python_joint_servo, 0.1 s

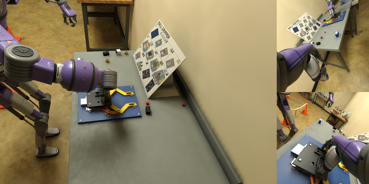R joints 95 57 -96 63 131 -73 -95, 485 -332 902, -5 1 -100, 2 100 1, 61, tips 15 10 124, 24 86 126, 6 86 125, -10 43 56. L joints 111 102 -110 129 94 -41 -26, 326 311 957, -1 0 -100, -70 72 1, 17, tips 17 -25 107, 17 -69 108, 6 -44 74, -10 -40 66. Torso joints 476. Base. Camera 454 -982 1575, 23 68 -70, 97 -22 10
right.servo_j([1.665, 0.995, -1.670, 1.095, 2.284, -1.266, -1.658])
right.gripper.move(0.061)
right.move_thumb(0.015, 0.010, 0.124)
right.move_index(0.024, 0.086, 0.126)
right.move_middle(0.006, 0.086, 0.125)
right.move_ring(-0.010, 0.043, 0.056)
left.servo_j([1.934, 1.781, -1.927, 2.248, 1.635, -0.709, -0.458])
left.gripper.move(0.017)
left.move_thumb(0.017, -0.025, 0.107)
left.move_index(0.017, -0.069, 0.108)
left.move_middle(0.006, -0.044, 0.074)
left.move_ring(-0.010, -0.040, 0.066)
torso.move(0.476)
base.move(0.000, 0.000, 0.000)

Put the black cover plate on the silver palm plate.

right.servo_j([1.664, 0.985, -1.688, 1.082, 2.298, -1.256, -1.674])
right.gripper.move(0.046)
right.move_thumb(0.017, 0.031, 0.122)
right.move_index(0.023, 0.074, 0.125)
right.move_middle(0.006, 0.079, 0.124)
left.servo_j([1.935, 1.782, -1.926, 2.249, 1.636, -0.709, -0.458])
left.move_thumb(0.018, -0.024, 0.106)
left.move_middle(0.006, -0.044, 0.075)
left.move_ring(-0.010, -0.041, 0.065)
